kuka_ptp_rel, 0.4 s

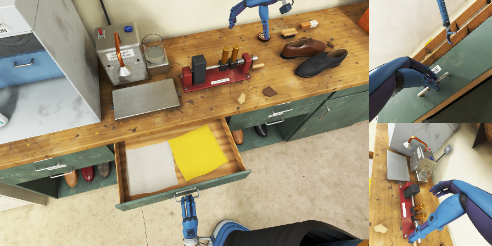R joints -5 146 -32 115 4 12 131, 543 -648 1214, 2 0 -100, 100 -1 2, 116, tips 15 -27 139, 23 111 142, 6 111 142, -11 111 137. L joints -4 19 -41 92 -3 43 16, 480 -90 735, 61 -77 -16, -10 12 -99, 0, tips 14 -32 145, 24 -47 143, 6 -45 142, -11 -47 138. Torso joints 480. Camera 393 52 1717, 27 -42 -87, -86 -51 -2

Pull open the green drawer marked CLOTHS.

R: PTP_REL {A1 1.42, A2 -3.96, A3 -0.08, A4 1.48, A5 0.04, A6 -5.34, A7 -1.25}
